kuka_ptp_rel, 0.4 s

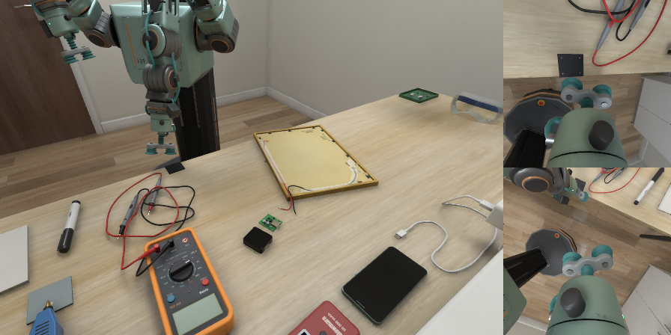R joints 144 6 56 93 35 -47 111, 504 35 256, 6 28 -96, 99 -13 3, 40. L joints 142 -8 -2 120 -7 -1 -140, 531 211 36, 34 -3 -94, 51 -83 21, 40. Torso joints 505. Camera 1058 584 413, -79 -19 -58, -23 97 -1

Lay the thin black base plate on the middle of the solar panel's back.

L: PTP_REL {A1 -4.99, A2 2.74, A3 -2.76, A4 -11.22, A5 -3.94, A6 -18.84, A7 -10.09}
L: GRIP(0.0)
